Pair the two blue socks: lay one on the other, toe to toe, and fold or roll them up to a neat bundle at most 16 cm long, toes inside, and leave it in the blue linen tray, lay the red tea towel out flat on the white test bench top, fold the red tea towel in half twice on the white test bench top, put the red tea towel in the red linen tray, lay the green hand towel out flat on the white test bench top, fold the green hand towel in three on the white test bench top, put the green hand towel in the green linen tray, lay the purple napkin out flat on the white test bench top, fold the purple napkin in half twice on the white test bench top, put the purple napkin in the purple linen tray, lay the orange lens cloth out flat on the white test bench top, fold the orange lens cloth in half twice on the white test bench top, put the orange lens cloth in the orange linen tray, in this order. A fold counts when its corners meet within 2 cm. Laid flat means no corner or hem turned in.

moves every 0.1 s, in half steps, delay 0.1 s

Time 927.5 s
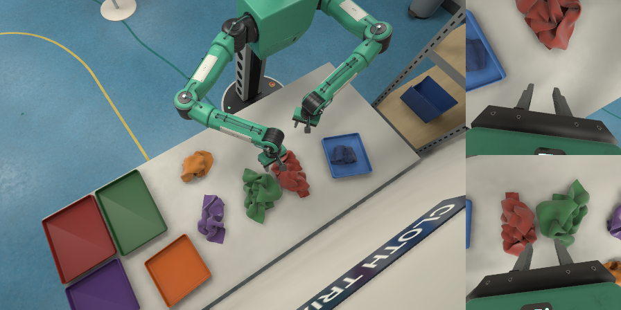C569 R537759337511598484415500447046e450712390 L576769390500600500407500538039e641693455

R474496486 L470516482500536500500
R476496486500500500496 L470520480500534500500
R476494488 L470522476498534502500
R476494488 L472524476498536502500
R474494486 L472526476498536500503
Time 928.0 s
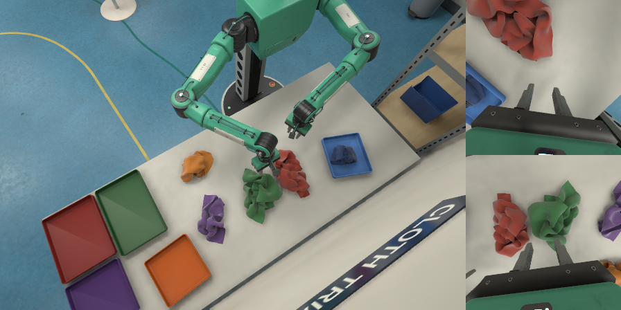C569 R530759332510598484415500447045e446712392 L567776383500600500427500569039e630701449

R476496486 L472526476498536500500
R476496486 L472526474500536500494
R476496488502500502500 L472526474500536500500e444528488
R476496488e498500502 L472528476498534500500
R480496490 L478520480498528500500
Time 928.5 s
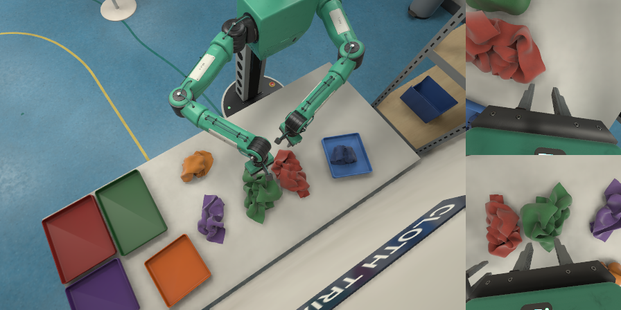C569 R523759328509599486415500447045e444713393 L559784375500600500454499589036e617709446

R486492492 L484512488498520500500
L492508496498510500500
R498496502
hold
L502496504500500500500
hold
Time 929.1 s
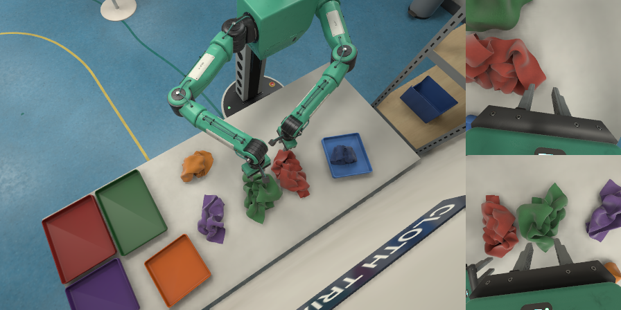C569 R521758326509599485415500447045e443712393 L557786373500600500463500593036e613711445

L502498502
L506502502500506500500
R502498502 L510506506500514500500
L516510508500520500500
L522514510500526500500
L524516510500530500500
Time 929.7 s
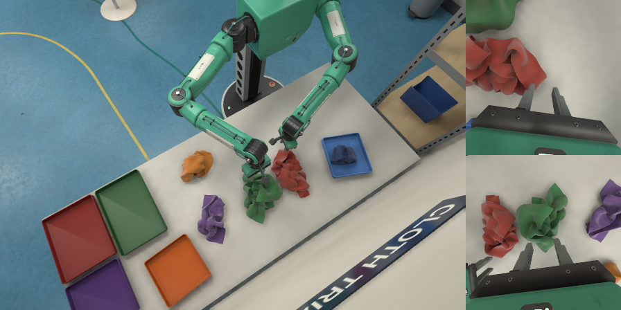C569 R521758326509599485415500447045e444712393 L559788374500600500473500596036e616712446

L524516510498530500500
L522516510500530500500
L524516510500530500500
L524516510500528500500
L524516510500528500500
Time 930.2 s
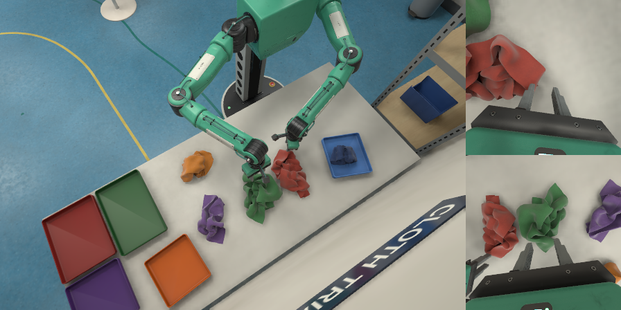C569 R521758326509599485415500447045e444712393 L565792376500600500499500600036e621715447

L518520508500524500500
L514524506500518500500e502512502
L506528502
L502526498
L496520488
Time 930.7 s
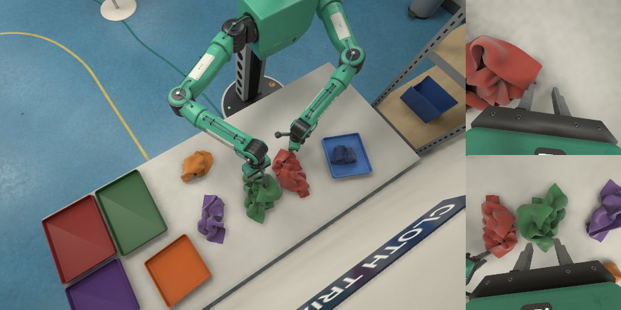C569 R521758326509599485415500447045e444712393 L569799377500600500517500599036e624718448

L496508476
L496500476
L496498484
L500498494
L500498500
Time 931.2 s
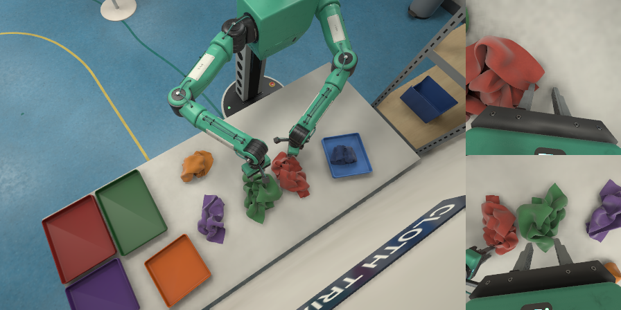C569 R521758326509599485415500447045e444712393 L568802371500600501517499599036e618722447

hold
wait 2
L500500502
L502502502
L502504504
L502504504
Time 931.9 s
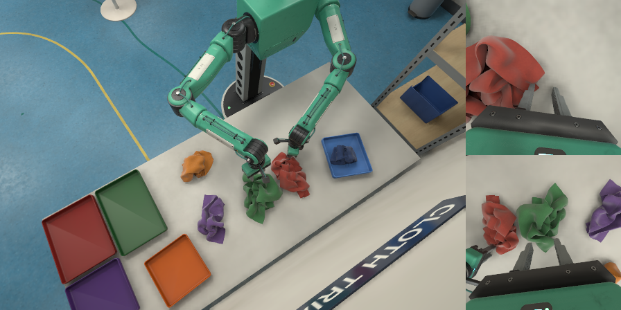C569 R521758326509599485415500447045e444712393 L568802371500600500517500599036e617722447

hold
L500504502500500500492
L500504500
L500502498500500500489
L500502496
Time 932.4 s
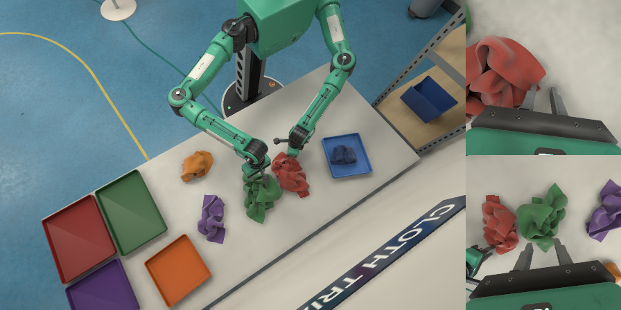C569 R521758326509599485415500447045e444712393 L568802370500600500517500599022e617723447

L500502494500500500493
L500502494
L500502494500500500494
L498502494
L498502496500500500494
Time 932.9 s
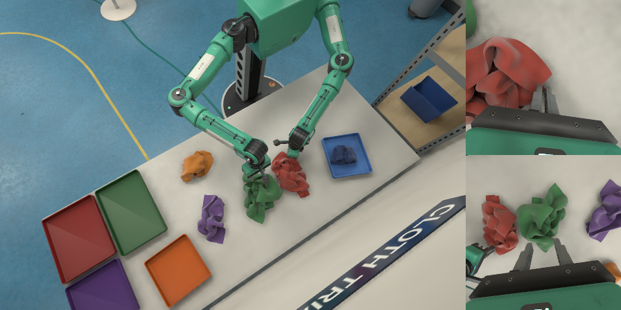C569 R521758326509599485415500447045e444712393 L568802368499600500517501599006e614723446

L500504498
L500502500
hold
L500504502
hold
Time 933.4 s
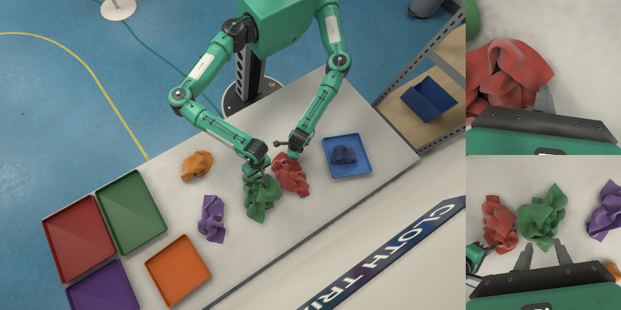C569 R521758326509598485415500447045e444712393 L567802367499600500517501599000e612724446

hold
R512500508 L500488504500500498514e494512500
R524502514502500502500 L502470508500500498523
R540506520506500504500 L508456524500492500500
R550506526508500504500 L514446540500482500527
R556506530508500504500 L516444554500476502500
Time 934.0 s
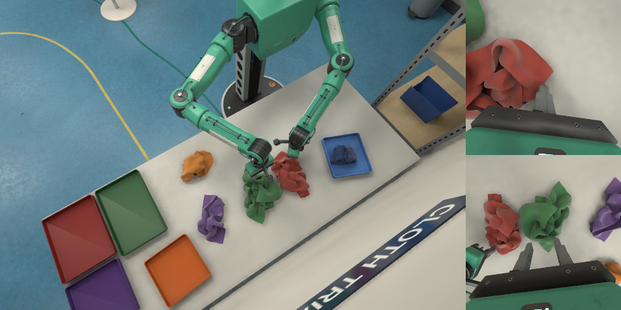C569 R527760329508599488415500447045e449712390 L568796370500600500513500599017e621720447

R554508530506500504500 L518448560500474500504
R552514528506500506500e544498480 L520448562502472500500e560458514
R550520526508500506500 L518448562502470500504
R548524522506500504500 L518450562502470500500
R546530520506500502500 L518450562500472502503
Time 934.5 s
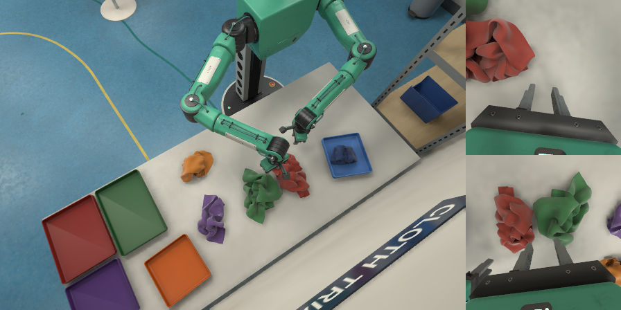C569 R541764336503600495415500447045e460713385 L573783385500600500488501599035e638709452

R544534520506500502500 L518450562500472502500
R544534520504500504500 L518452560502472500500
R538526516504500504500 L514462550502476500500e530470518
R526518512 L510470536502484500500
R512508508 L504484520502492500500
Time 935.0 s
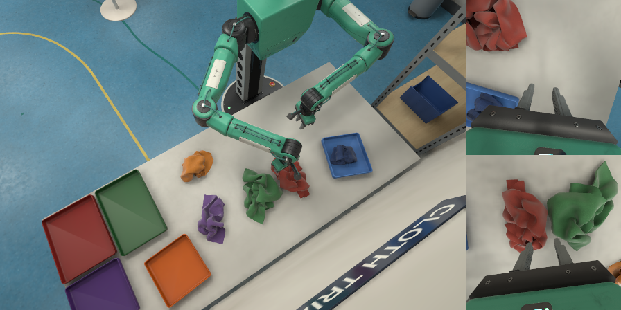C569 R552772340500600500415500447045e469717382 L577771399500600499465501594038e649701458

L502492508502496500505
L500498504
L500498504500500500500
L500500504500502500497
hold
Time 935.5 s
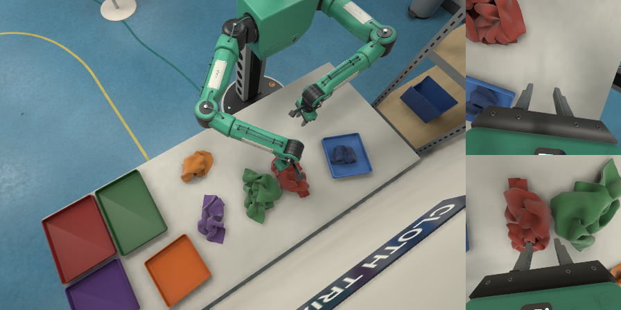C569 R553773340500600500415500447045e469717382 L578770401500600500462500593043e650700458

hold
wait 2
R502508502
R502522504
R504536504
R504546504500500500503e510514498
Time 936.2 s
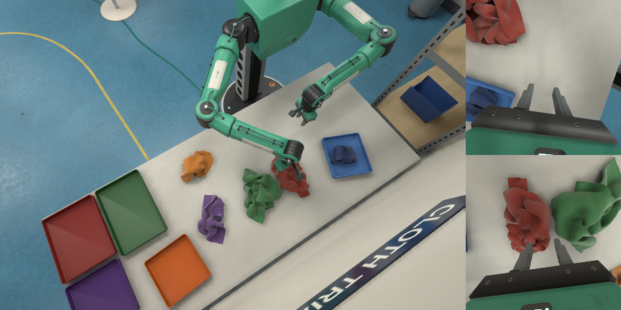C569 R553776340500600500415500447045e470718382 L578770401500600500463500593040e650700458

R504550504
R504546504500500500494
R504538504
R504528504
R502512502
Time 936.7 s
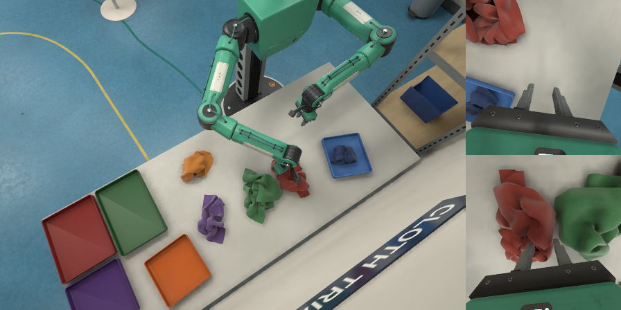C569 R554789340500600500415500447042e471723382 L578770401500600500463500593040e650701458

hold
hold
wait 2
R502498504500500500489
R502498504500500500478
hold
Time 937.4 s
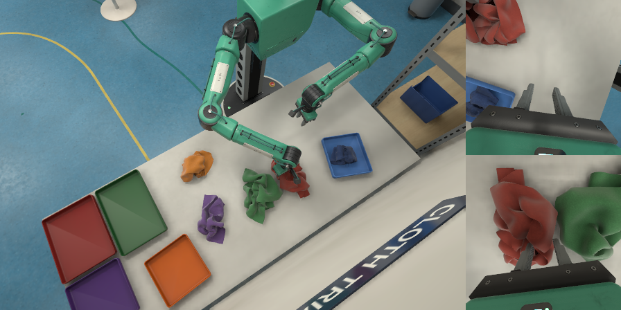C569 R554790341500600500415500447027e472723382 L578770401500600500463500593040e650701458

R498496502498500500490
R500496502
R502496502500500500495
R502496502500500500495
R498498502
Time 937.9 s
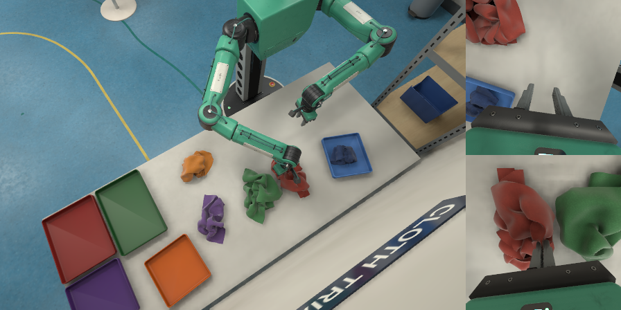C569 R554790340500600500415500447003e471723382 L578770401500600500463500593040e650701458

R500498504
hold
hold
hold
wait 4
R502498502500500500505
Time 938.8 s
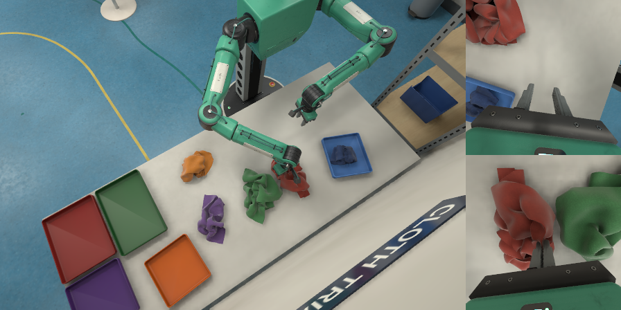C569 R554790341500600500415500447003e471723382 L578770401500600500463500593040e650701458

R502496502
R500496502500500500495
hold
hold
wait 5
R502480506 L506496508498498500500
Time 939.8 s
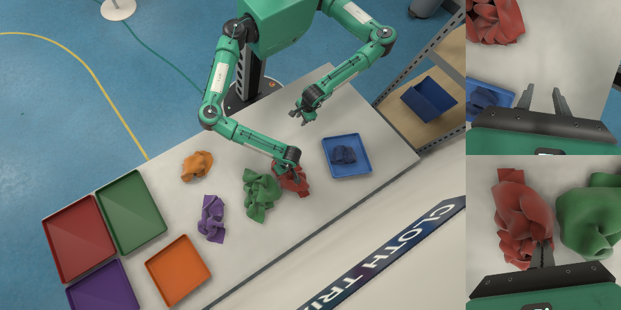C569 R554790340500600500415500447003e471723382 L578770401500600500463500593040e650701458

R504462510 L510496512
R504440516 L516494520500498500500
R504426520e498470498 L520494524500496500500
R504420520e500466498 L524494526500496500500
R504420520e502470498 L524496526500496500500
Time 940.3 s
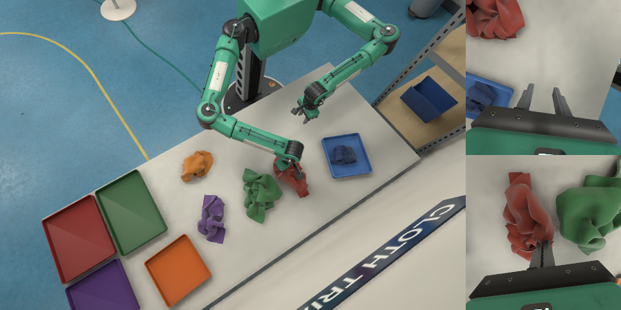C569 R555779343500600500415500447003e470719382 L581769404500600500461500592040e653700460

R502424524498500498500e496474500 L522496526500496500500
R500426530496500498500e488476502 L522496526500496500500
R498426536494500496500e486474504 L522492526500496500500
R498430542494500496500 L522494526500496500500
R496430544494500496500 L524494526500496500500
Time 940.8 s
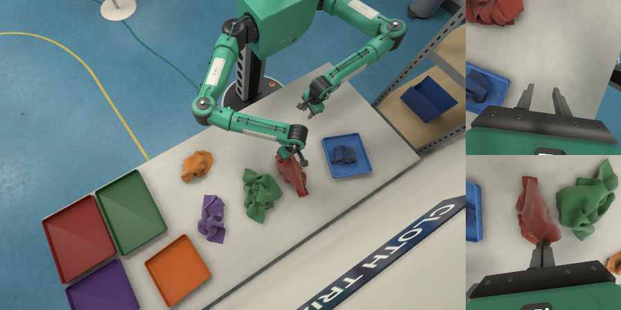C569 R555759350502600497415500447003e467711383 L587769410500600500457500590040e660698465

R496430544494500496500 L524496526500496500500
R496430542492500496500 L524496524500496500500
R496428542492500494500 L524494524500496500500
R498428542494500494500 L522494526
R496428542494500496500e492470506 L522494526500496500500
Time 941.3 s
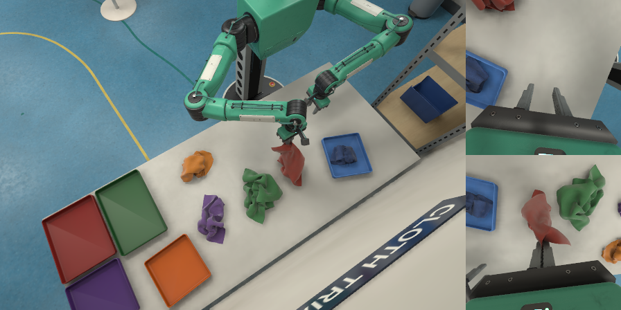C569 R554741360506599490415500447003e461705385 L593768416500600500454500589040e667697471

R496428542490500496500 L522496526e520494520
R494428542488500494500 L524494526500496500500
R494430542488500492500 L522494526500496500500
R494432540488498492500 L522496526502496500500
R494430538486500490500 L522496526502496500500
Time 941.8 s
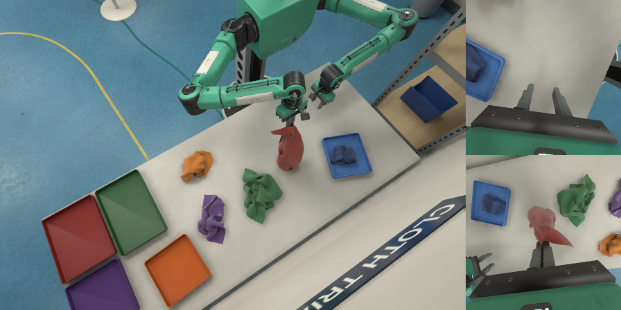C569 R552720372513597479415500447003e457696387 L599767423500600500451500587040e674696478

R494428538486500490500 L522496526500496500500
R492428540486500492500 L522496526500496500500
R492430538486500492500 L522494526500496500500
R494442530488500492500 L520496522
R494458522490500494500 L514496516500498500500
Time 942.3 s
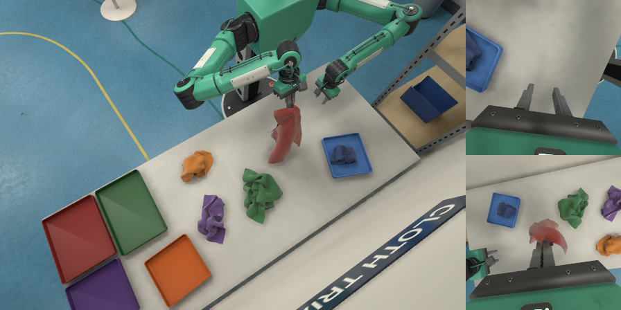C569 R550702381521592467415500447003e455690390 L605766430500600500448500585040e680696484

R496478514
R500492506
hold
hold
hold
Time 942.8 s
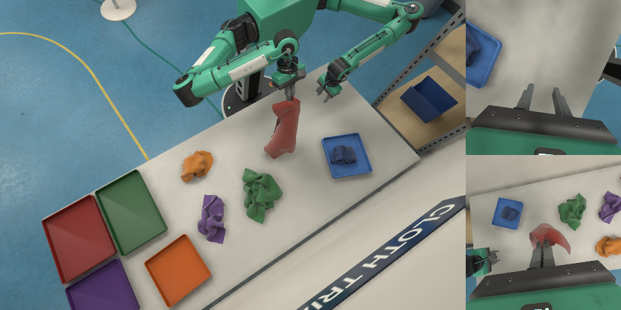C569 R550698383522591464415500447003e455689390 L606766431500600500447500585040e680696485

hold
hold
hold
hold
hold
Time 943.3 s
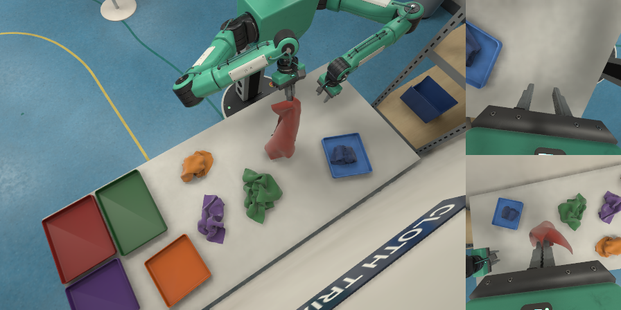C569 R550698383523591464415500447003e455689390 L606766431500600500447500585040e680696485

hold
hold
hold
hold
hold
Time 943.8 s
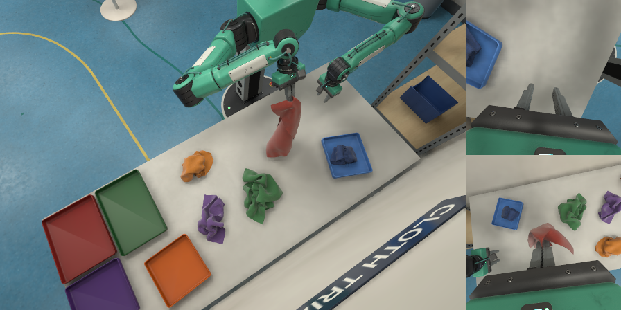C569 R550698383523591464415500447003e455689390 L606766431500600500447500585040e680696485

hold
hold
hold
hold
hold
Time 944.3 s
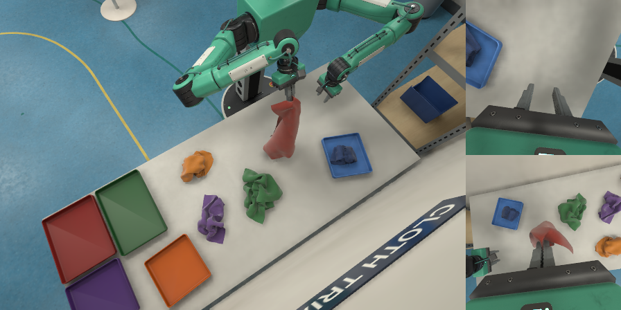C569 R550698383523591464415500447003e455689390 L606766431500600500447500585040e680696485

hold
hold
hold
hold
hold
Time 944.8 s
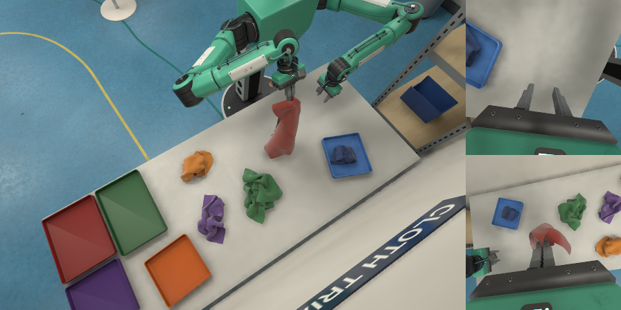C569 R550698383523591464415500447003e455689390 L606766431500600500447500585040e680696485

hold
hold
hold
hold
hold
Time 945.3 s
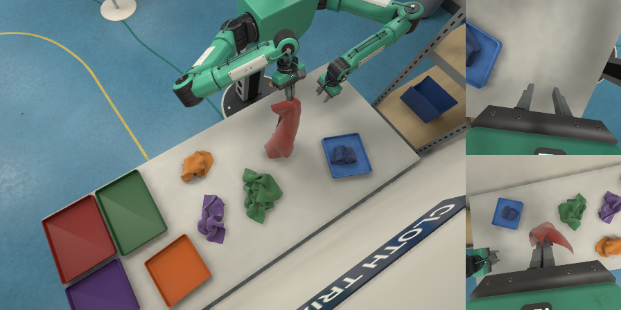C569 R550698383523591464415500447003e455689390 L606766431500600500447500585040e680696485

hold
hold
hold
hold
hold
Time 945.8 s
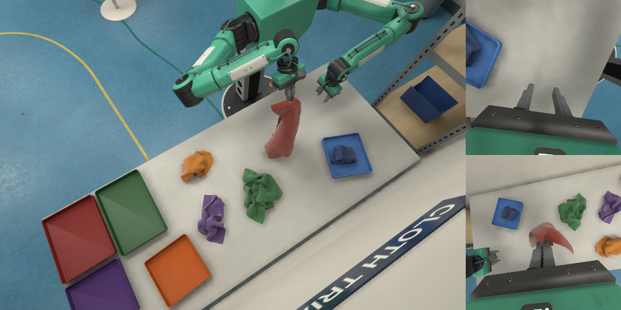C569 R550698383523591464415500447003e455689390 L606766431500600500447500585040e680696485

hold
hold
hold
hold
hold
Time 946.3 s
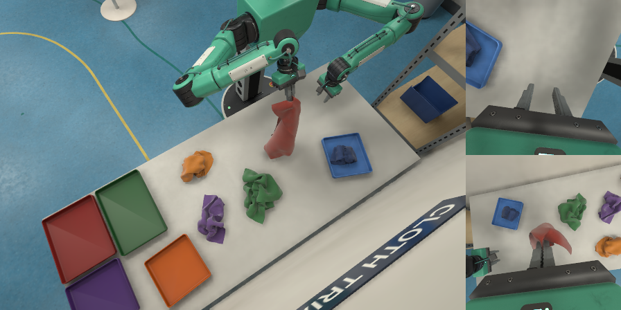C569 R550698383523591464415500447003e455689390 L606766431500600500447500585040e680696485

hold
hold
hold
hold
hold
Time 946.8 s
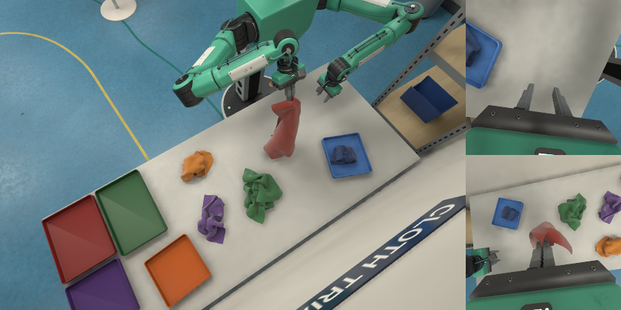C569 R550698383523591464415500447003e455689390 L606766431500600500447500585040e680696485

hold
hold
hold
hold
hold
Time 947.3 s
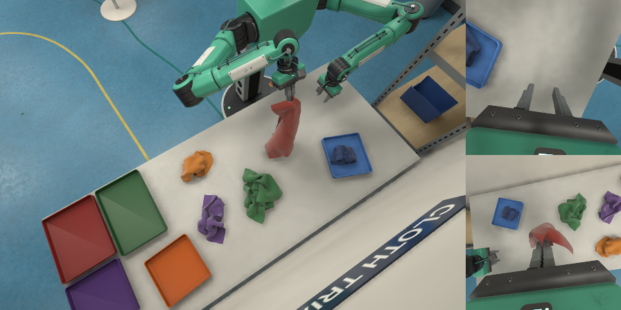C569 R550698383523591464415500447003e455689390 L606766431500600500447500585040e680696485

hold
R500496504502506500500 L498490504496500506500
R498494504504516500500e506488502 L494480506492500512505e516498524
R498492506506526498500e504476506 L490472508486500520500
R496490506506532498500e504468508 L488464510484500526503
R496490504508534498500e504462508 L486460512482500528500
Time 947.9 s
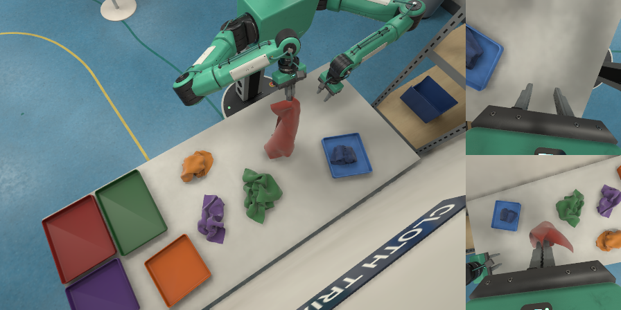C569 R549697383518592465409503459003e456684391 L604761431489599493447500585045e685696492

R496490502508536500500e506462510 L486462510482500528500
R494490504508536498500e506464510 L484462508482500528500
R494490504508536498500e506466512 L484462508482500530503
R494490504508536498500e508470508 L482458506482500530500
R496490504508536498500e510474508 L482460506482500528500
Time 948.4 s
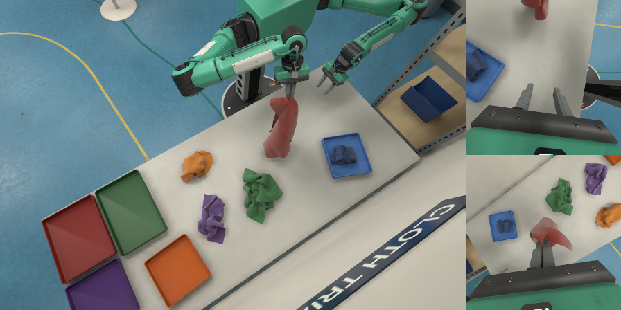C569 R548696384509594467401506488003e456676394 L601752433466592479447500585044e692700503

R496490502508536498500e508468512 L478456502482500528500
R494492502510536498500e506464514 L474454498484500528500
R494490502508536498500e504464516 L470450494484500528500
R494490504508536498500e506466516 L466450492482500528500
R494490504508536498500e508476510 L464448492482500530500
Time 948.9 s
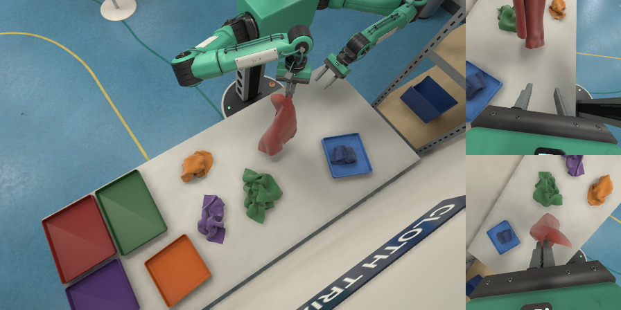C569 R547694384501596473403507522003e457668397 L595740432445576465447500585046e696705511

R494490504508536498500e510484504 L462446490482500530500
R494492502508536500500e508480508 L462446488482500528500
R494492502510534500500e506472514 L462446488482500528500
R494490502508534498500e506478512 L464444490480500530500
R494490504508536498500e506488506 L464444490480500530500
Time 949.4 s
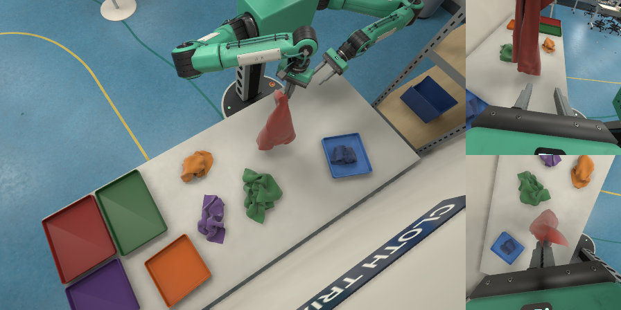C569 R545692384494598483417504556003e459660401 L584725429426549454447500585046e696712511

R494490504508536498500 L462444490482500528500
R494490502508534498500 L464448490484500528500
R496492502506528498500e506490504 L470456492486500522500
R496494504504522500500e504486508 L478468494488500516500
R498494504502512500500e504490506 L488482498494500510500
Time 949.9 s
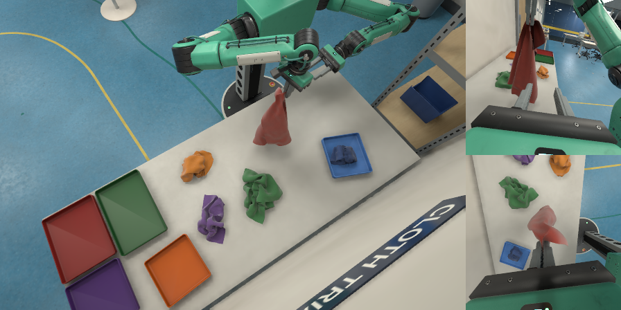C569 R544690384492599492437501578003e459658403 L575712425418524448447500585046e694717507

L496494502498500504500
hold
hold
hold
hold
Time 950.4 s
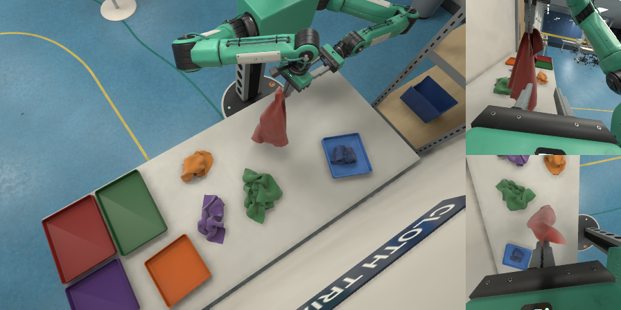C569 R544689384492599493440500580003e459657403 L574711425417521448447500585046e694717507

L498500504
hold
L498500502
hold
hold
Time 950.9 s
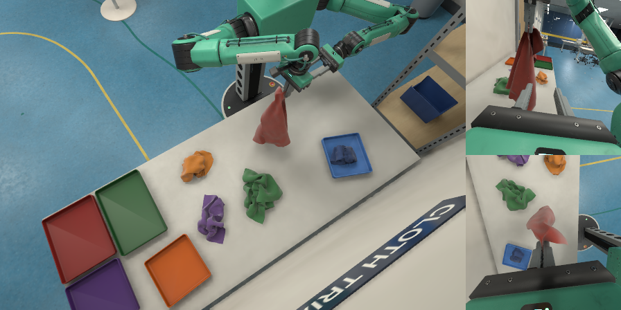C569 R544689384492599493440500580003e459657403 L574711425417521448447500585046e694717506

hold
hold
hold
hold
hold
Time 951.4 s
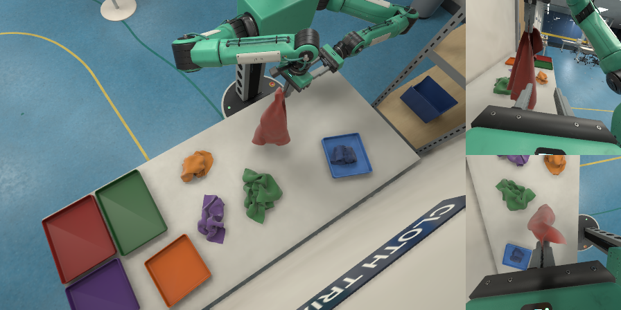C569 R544689384492599493440500580003e459657403 L574711425417521448447500585046e694717506

hold
hold
hold
hold
hold
hold
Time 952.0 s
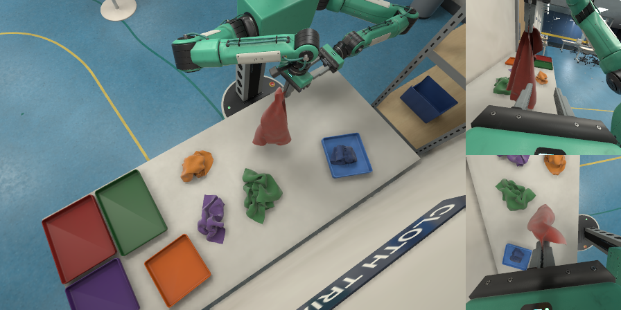C569 R544689384492599493440500580003e459657403 L574711425417521448447500585046e694717506

hold
hold
hold
hold
hold
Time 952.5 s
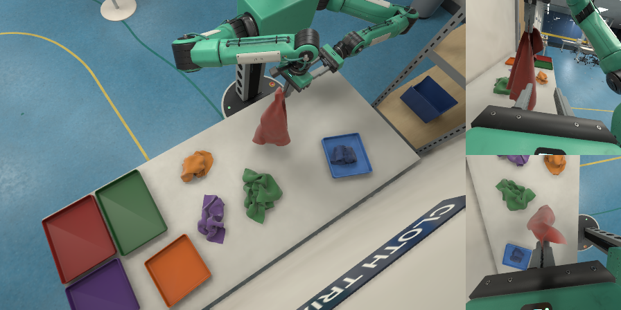C569 R544689384492599493440500580003e459657403 L574711425417521448447500585046e694717506

hold
hold
hold
hold
L488494496498500502500
L476490486496498502500
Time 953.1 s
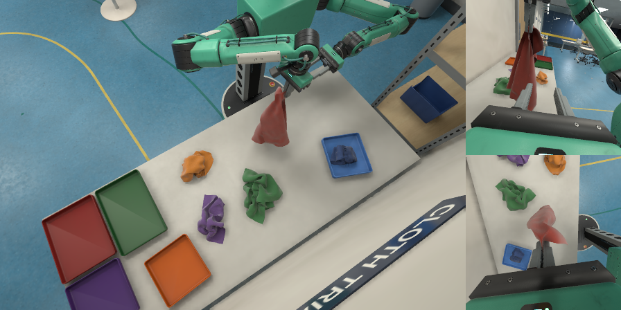C569 R544689384492599493440500580003e459657403 L574711425417521448447500585046e694717506

L462486474492498502500
L452482466490496504500
L448480464490496506500
L446480464492496506503
R500498504 L448480464492494506500
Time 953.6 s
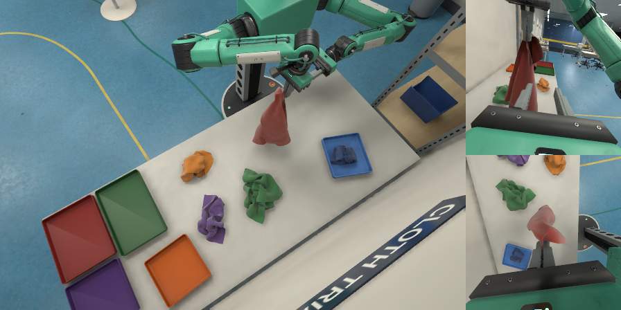C569 R544690384492599493440500580003e459657403 L564707417418515445445504583046e687719494

L448480464490494506496
L450482464490496506500
L452482466490496504500
L460484472492496504500
L470488480494496504500
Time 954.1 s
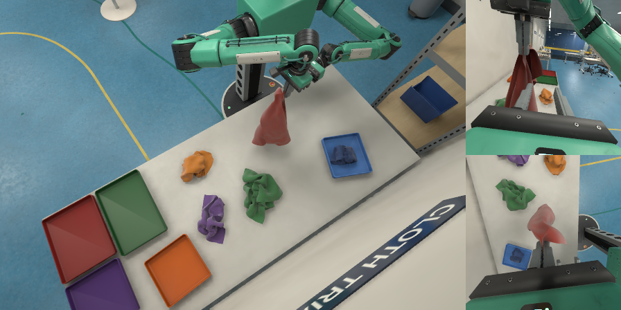C569 R544690384492599493439500580003e459657403 L549702406420506441441508580045e671731475

L486492492
hold
L502498504
hold
hold
